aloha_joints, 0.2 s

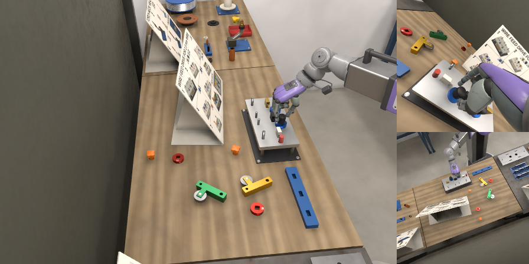R joints 68 86 101 34 -69 -68, 384 -537 113, 1 0 -100, 99 -13 1, 9, tips 6 27 121, 24 68 123, 6 34 81, -8 30 75, -18 32 65. Torso joints 708. Base. Camera 815 267 834, -12 -74 -67, -98 20 -5
[1.181, 1.494, 0.101, 0.600, -1.200, -1.190, 0.10, 0.006, 0.027, 0.121, 0.024, 0.068, 0.123, 0.006, 0.034, 0.081, -0.008, 0.030, 0.075, -0.018, 0.032, 0.065, 0.708, 0.000, 0.000, 0.000]

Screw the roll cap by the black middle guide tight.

[1.181, 1.495, 0.101, 0.600, -1.200, -1.189, 0.00, -0.001, 0.035, 0.121, 0.031, 0.060, 0.122, 0.006, 0.034, 0.081, -0.008, 0.030, 0.075, -0.018, 0.032, 0.065, 0.708, 0.000, 0.000, 0.000]
